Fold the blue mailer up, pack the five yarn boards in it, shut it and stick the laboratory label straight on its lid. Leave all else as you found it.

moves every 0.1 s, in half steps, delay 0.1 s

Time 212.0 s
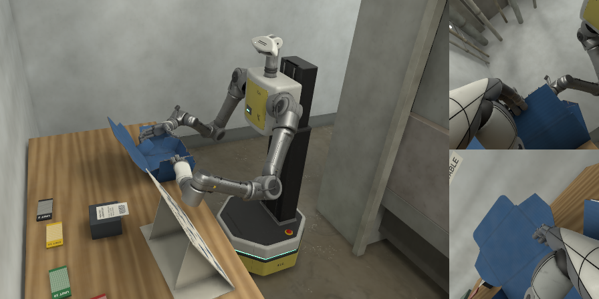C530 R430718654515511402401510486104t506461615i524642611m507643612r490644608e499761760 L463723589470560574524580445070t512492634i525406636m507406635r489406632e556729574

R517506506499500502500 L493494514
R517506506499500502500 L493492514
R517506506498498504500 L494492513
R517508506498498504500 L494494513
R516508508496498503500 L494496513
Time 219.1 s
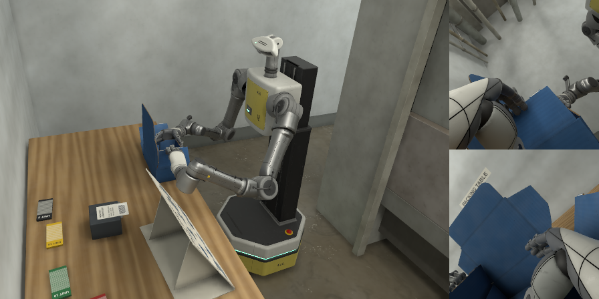C530 R440727658512510401402485487104t508482628i524618632m507618633r493618630e513765769 L456721606469560573523580444069t512492634i525407636m507406635r489406632e553733579

Rt498489497i501513491m500513490r496514489 L496508522498500499500i500498499
Rt499492499i501507496m500506496r496507495 L494512522498500499500
Rt499491497i500510493m500510493r496512491 L495512520496500498500
L494512517495500497500i500501500
L495512515493500497500
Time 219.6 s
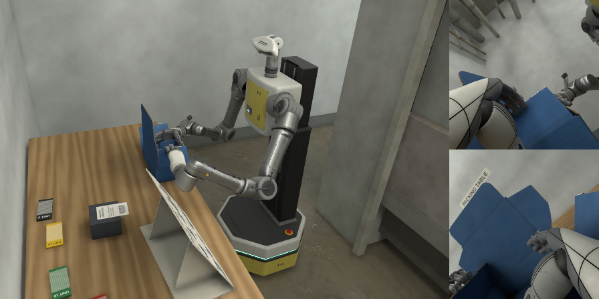C530 R440728658512510401402485486104t507475627i525627626m507627626r493626623e513765769 L455723610469562573524579443070t512492634i525405635m506406635r489406632e552734580

Ri500501499 L495510515493500497500
L496508514493500497500
L498508510493500497500
L498506508
L499504506496500498500
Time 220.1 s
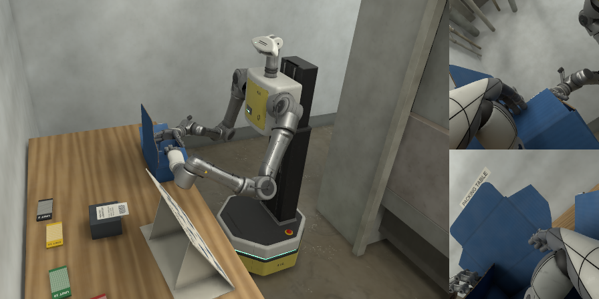C530 R441728658512510401402486486104t507473626i525631623m507631623r493629620e513765769 L454726613471566569526575439070t512492634i525406635m506405635r489406632e552734580

Lm500502500
hold
hold
L500500504495500497500
L498502508489500495500m501502500
L498502510483500494500
